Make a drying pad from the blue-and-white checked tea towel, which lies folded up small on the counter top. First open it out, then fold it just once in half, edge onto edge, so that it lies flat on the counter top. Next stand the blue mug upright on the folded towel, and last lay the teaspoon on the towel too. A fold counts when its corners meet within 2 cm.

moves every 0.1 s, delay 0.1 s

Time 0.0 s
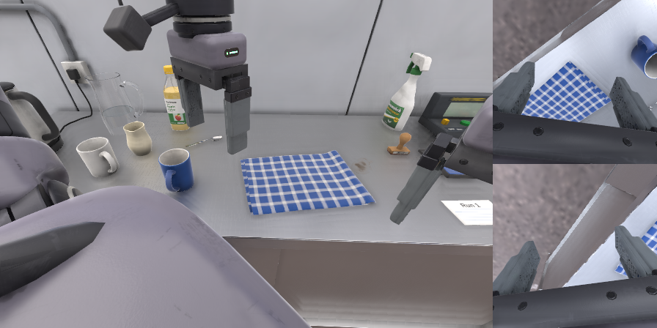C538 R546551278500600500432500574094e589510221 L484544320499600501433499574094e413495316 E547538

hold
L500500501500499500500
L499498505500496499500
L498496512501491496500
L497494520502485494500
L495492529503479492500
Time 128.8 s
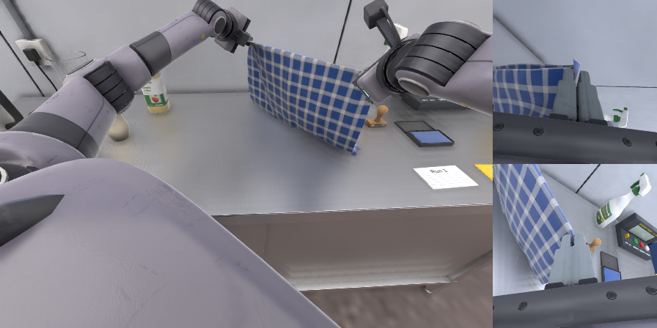C543 R557547361517543589571432519003e579524247 L499546440543540581554416512006e430544343 E542543

R475528481493500502500 L474529480489503501500
R475529481492500502500 L474530480490503501500
R475529481493499502500 L474529480490503501500
R476529481493499503500 L475529481490503501500
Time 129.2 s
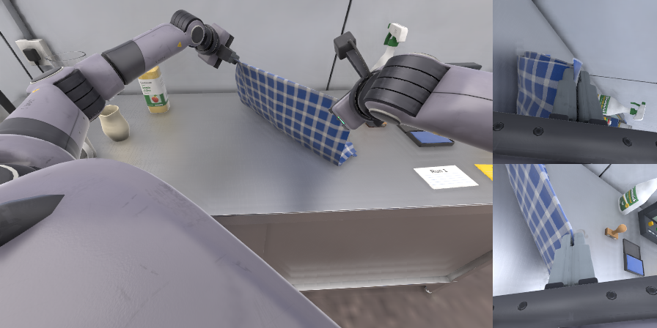C543 R547559353515553584573437527003e579526247 L488558432547552572555420522006e417546338 E542543

R476530481493499503500 L475529480489502501500
R476530482493499503500 L475530481490502501500
R476529482494499503500 L474530482490502502500
R476530482494500502500 L475530482491502502500
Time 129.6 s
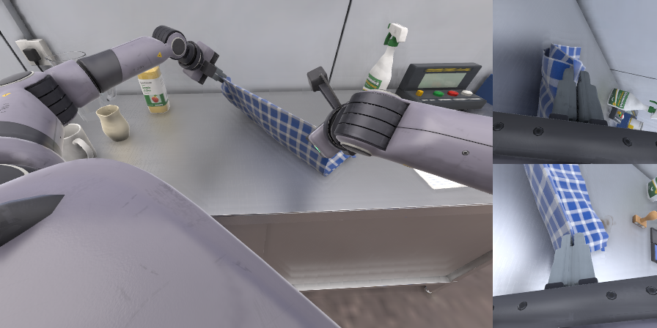C543 R536571345511561579575443534003e578530248 L478571424548562562557424531006e407545333 E542543

R477530482494500502500 L475530482491502502500
R476530482494499503500 L474531481491503502500
R476529483494499503500 L473530482491502501500
R475529483494499503500 L472529483491502501500
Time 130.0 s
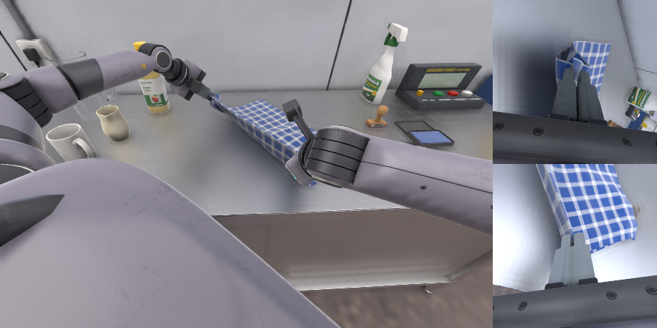C543 R526584338507567573577449539003e576535250 L467583416548571552560430539006e400544328 E542543

R473529483496499503500 L471529483491502502500
R473526485497499503500 L470527485492502502500
R474522488498499502500 L471523488493501502500
R476518491498499502500 L473518491494501501500
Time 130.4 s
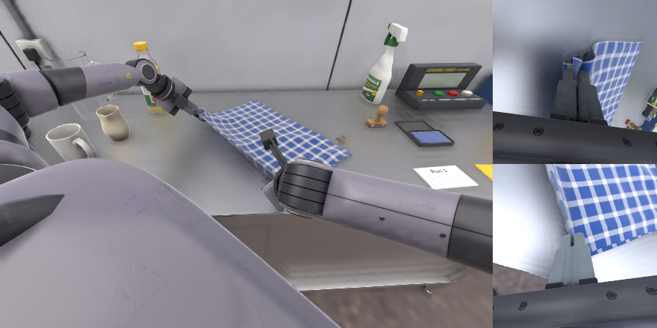C543 R515595331503572569578455543003e572541253 L456595410548577542563437545006e396541324 E542543

R480514494 L477513494495501501500
R486509497e490511503 L482509497497501501500
R493504498
hold
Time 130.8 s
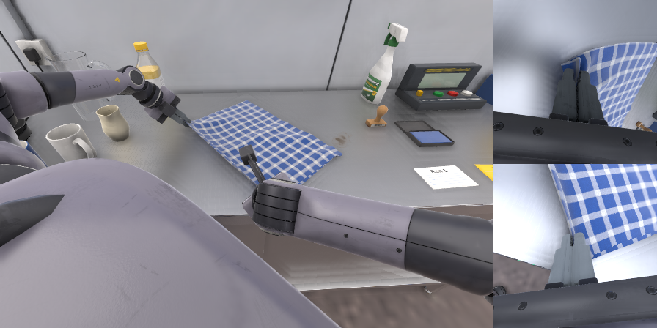C543 R506601329501573568579457545003e567546255 L447601407547580536564441548006e394540322 E542543

R501500500500500500500
hold
R502500500
hold
L498500500501499503500
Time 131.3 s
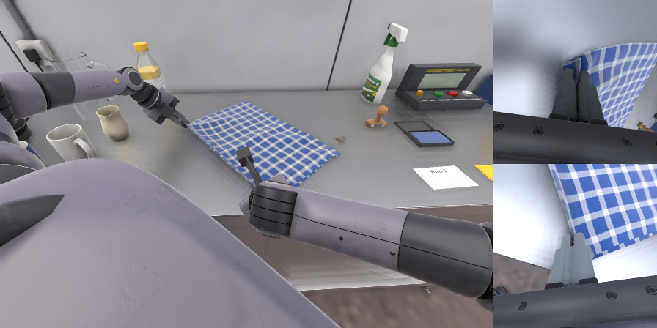C543 R505602329500573569579457545003e566547255 L446602407547581536565441548006e394540322 E542543

L497499500504497507500
L497498499508495511500
L498498498509495512500
L498498498509495512500e495499496
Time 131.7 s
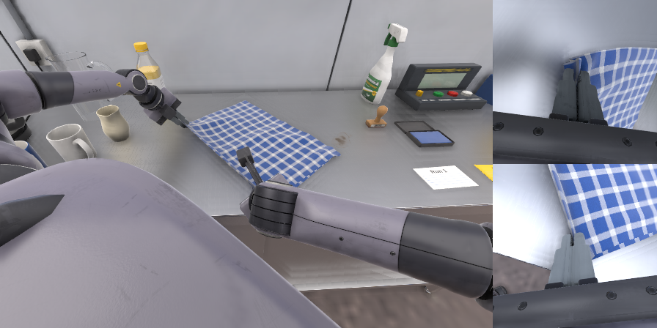C543 R505602329501573568579457545003e566547255 L446602406536582544569444547006e393539321 E542543

L498498498510495512500
L498498498510495512500
L498498498509495512500
L498498498509495513500
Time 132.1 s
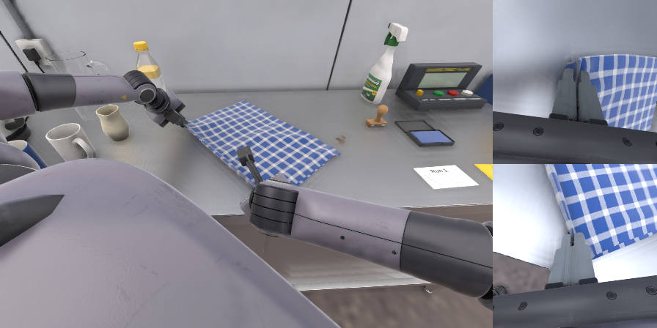C543 R505601329501573568579457545003e566547255 L445600405519579558574450545006e391538319 E542543

L499498497509495513500
L499497498508496510500
hold
hold
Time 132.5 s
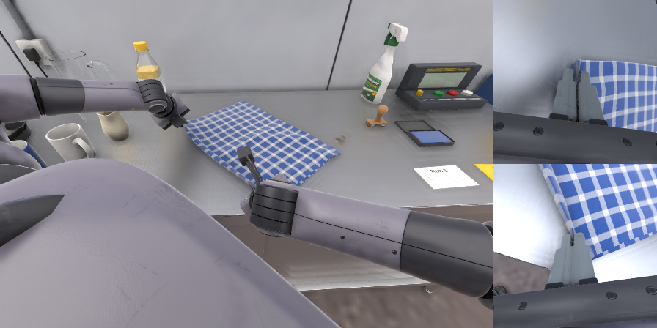C543 R506601329501573568579457545003e566547255 L444599405503573568579456544006e392538320 E542543

hold
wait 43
L495503496
R500500500500500500523 L491506493500500500520
L492505494
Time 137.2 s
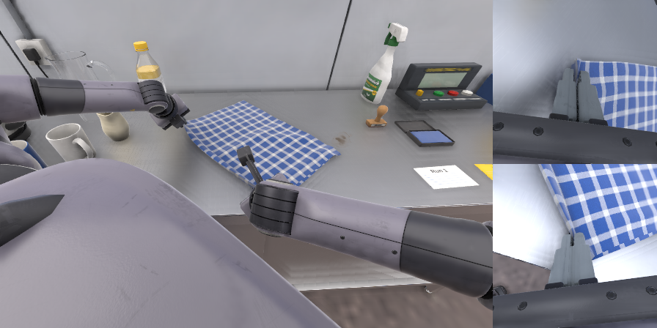C543 R505601329501573568579457545003e566547255 L443600404503574568579457544006e392538319 E542543

L497502497
hold
hold
hold
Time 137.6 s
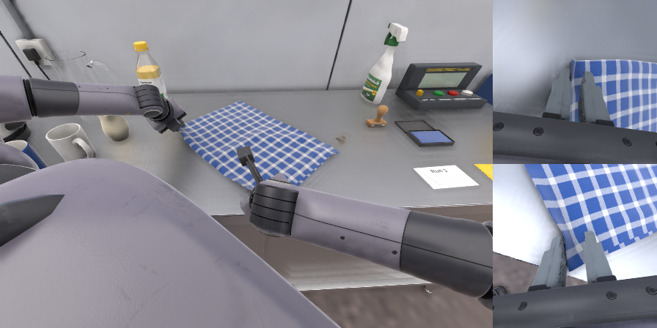C543 R505601329501573568579457545026e566547255 L442601402503574568579457544026e391537318 E542543

hold
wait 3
R500498499500500500505 L500498499500500500505
R500487493 L500488493
R501475486500500500510 L500475487500500501512
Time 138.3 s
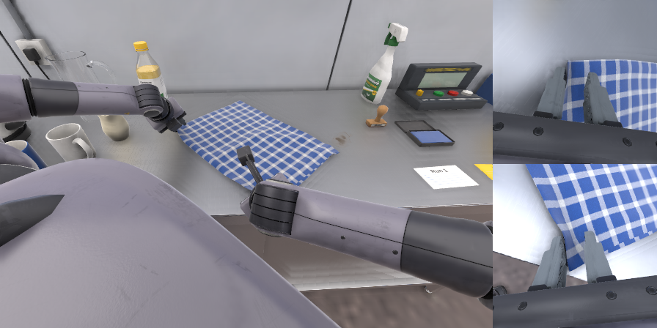C543 R505601328501573568579457545026e566547255 L442600402503574568579457544026e391537318 E542543

R509466480498500500500 L503465487498501502500
R519464477496501500500 L507460492494503503507
R529469478493501500500 L511461502490506504500
R536474479491501500503 L513463509488508505505
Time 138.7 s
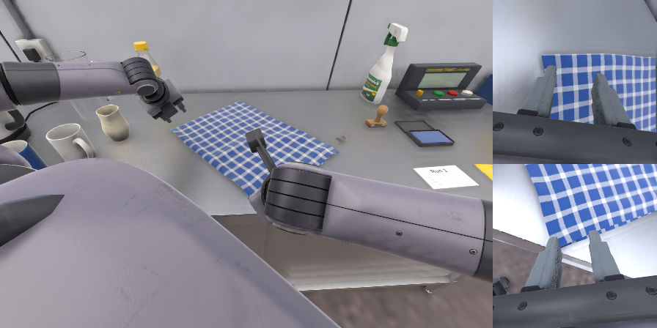C543 R510587320501575566579459546036e573539252 L443585398502577564581462544045e388534315 E542543

R541476479489500500500 L513467511487508505500
R542478479489500500500 L511473509489507505500
R543478480489501500500 L507484506494504503500
R543479481490501499500
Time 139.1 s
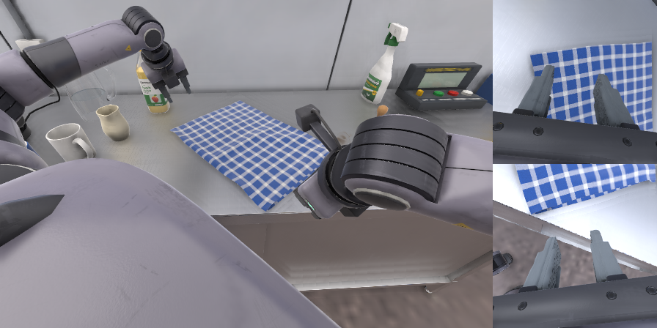C543 R527577311501584554579466551039e586532243 L448572402503586550588475539050e396540324 E542543

R545481482491501499500
R547483484492500499504 L499500500
R548485487493500499500
R548486489494501499500 L500500500
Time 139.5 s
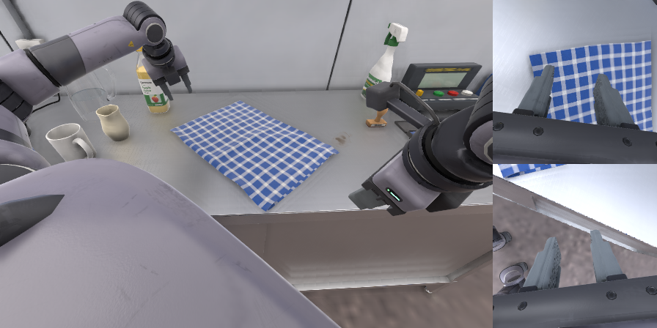C543 R546569303502590544579471554039e597528232 L448572402502587550588475539050e397541325 E542543

R547487489494501499500
R546487489494500499504
R540489491495500499497
R532491493496501499500
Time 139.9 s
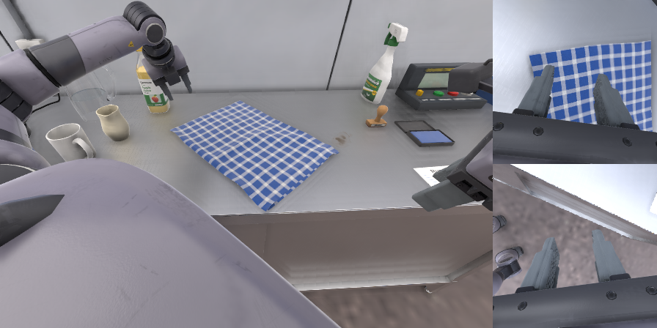C543 R566564299504593536579475556043e604527222 L448572402502586550588475540050e397541325 E542543

R518495495
R506498498
hold
R500500501500500500500
hold
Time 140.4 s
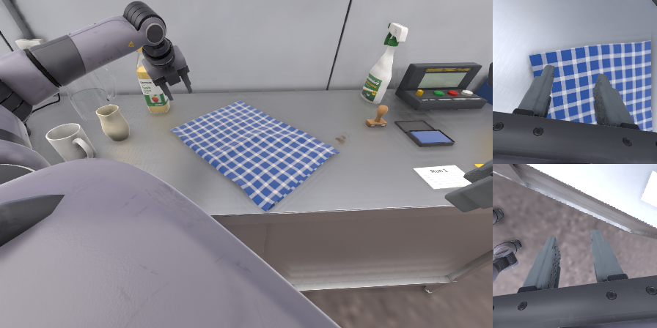C543 R572562297505594534579476556040e606526218 L448572402502586550588475540050e397541325 E542543

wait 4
L500500499
hold
hold
hold
R507504508502507510505 L487496488495504501505
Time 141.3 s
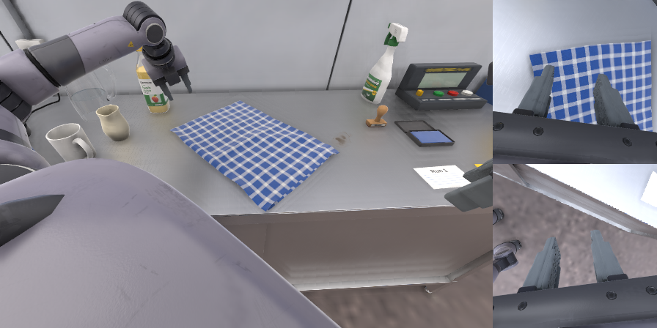C543 R572562297505594534579476556040e606526218 L448572402502586550588475540050e397540325 E542543

R513508517504515520510e506515494 L475493476489508502512
R518510521505519525500 L467489468486511503500
R517509522506518524515 L465489466485512503518e483491480
R517509522506518524500 L462489464484512503500
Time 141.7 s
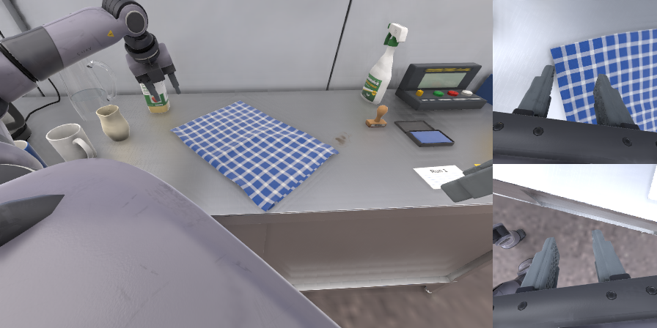C543 R577564303489592538591493541050e607532216 L439570394503592539593482534052e392537320 E542543

R517508522506518524505 L462489463483512503507
R518508523506518525500 L462489463484512504500
R519508523506519525505 L462489463484512504506
R519507523505519524500 L460490465485511503500
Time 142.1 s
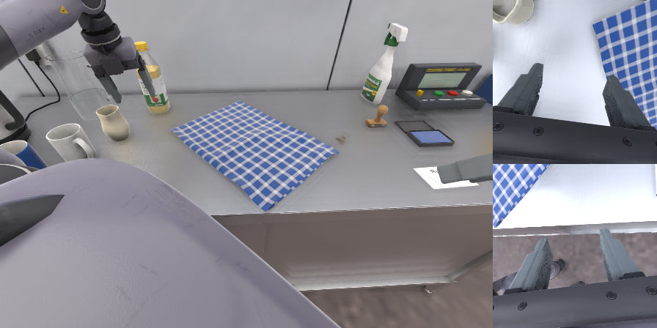C543 R584568312470581551595525517060e609541215 L424565379503598517598493520075e386533311 E542543

R519506522505518524505 L457493467488511503504e489479473
R519506522506518524500 L453496470493511502500e488470462
R520507522506518524505 L452497472498511501504e490469458
R520507523506518524500 L450499474500511501500e492479460
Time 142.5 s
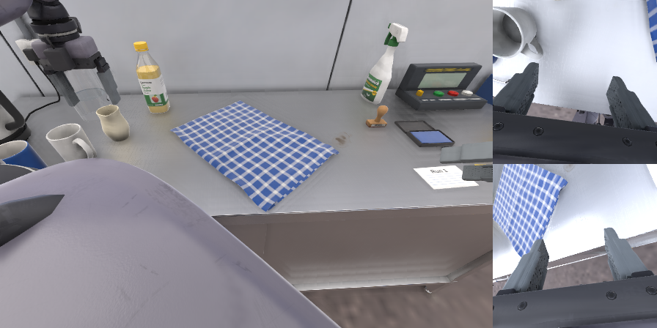C543 R592571322460563566582557495070e608550215 L405562366500600500600500504085e381525300 E542543

R520506523506518524505 L449501475500512501504
R521506522505518524500 L449502477500512500500
R521506522505518524505 L448502478500511500500
R522507523505519524500 L446505482500509500500
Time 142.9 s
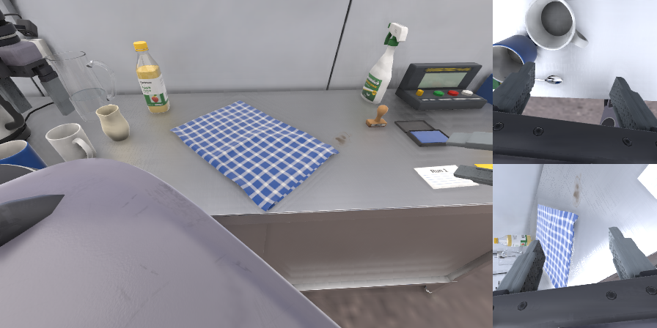C543 R601573331460543581554583483080e605559217 L384563355500600500599500488093e378519284 E542543

R522507523505519524505 L446508487499508501500
R523507522506519524500 L449513493499507501500
R523506521506518523504 L458518497500506501500
R523507521505517522500 L474524499
